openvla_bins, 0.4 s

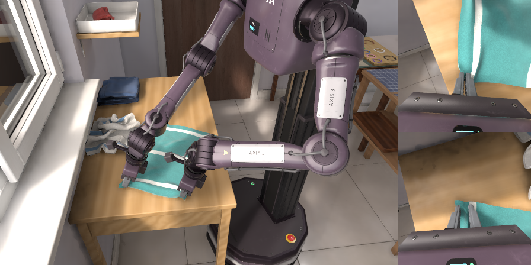R -256 171 1048, -38 70 61, 6 -64 77, 17. L -52 203 1003, -28 68 68, 31 -60 73, 3. Base. Camera 1577, 0 -77 -64

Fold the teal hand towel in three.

128 126 130 127 128 127 23 128 128 128 128 128 128 1 128 128 128
